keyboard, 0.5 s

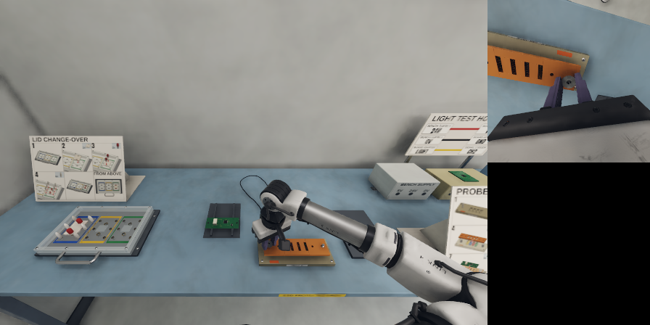R 84 548 318, 0 100 0, -90 0 -43, 24. Base. Camera 609, 0 57 82, 100 0 0

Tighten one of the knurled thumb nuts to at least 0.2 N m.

> w1 e61 x10
